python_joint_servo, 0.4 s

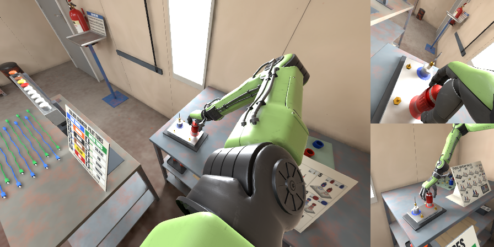R joints -54 93 98 -15 103, 373 -508 937, 0 1 -100, 98 -22 0, 55, tips 15 12 124, 24 81 125, 6 82 125, -10 40 66. Torso joints 834. Base. Head -52 50. Camera 97 -61 1585, 39 -51 -77, -79 -61 0
arm.servo_j([-0.947, 1.625, 1.705, -0.263, 1.805])
arm.gripper.move(0.055)
arm.move_thumb(0.015, 0.012, 0.124)
arm.move_index(0.024, 0.081, 0.125)
arm.move_middle(0.006, 0.082, 0.125)
arm.move_ring(-0.010, 0.040, 0.066)
torso.move(0.834)
base.move(0.000, 0.000, 0.000)
head.move(-0.909, 0.873)

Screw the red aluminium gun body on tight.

arm.servo_j([-0.927, 1.612, 1.597, 0.018, 1.562])
arm.move_index(0.024, 0.082, 0.125)
arm.move_middle(0.006, 0.081, 0.125)
